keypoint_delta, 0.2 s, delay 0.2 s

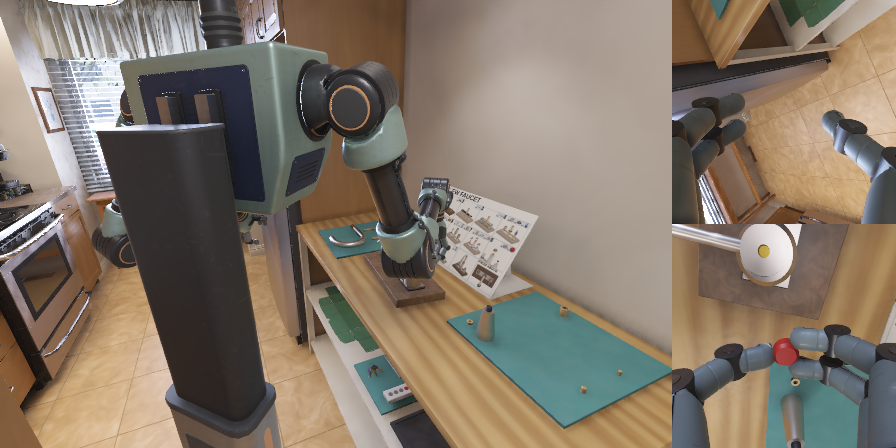R 270 491 887, 2 100 5, 88 -4 48, 9, tips 0 -15 129, 12 12 131, -12 11 130. L -313 463 1125, 17 72 68, -22 70 -68, 60, tips 0 39 145, 12 -38 147, -12 -38 146. Base. Camera 1498, -2 37 93, 100 5 0

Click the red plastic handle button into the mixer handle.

R469504541508500505490500498t500502499i500497499m500499499 L500500500t500500500i500500500m500500500 B500500500
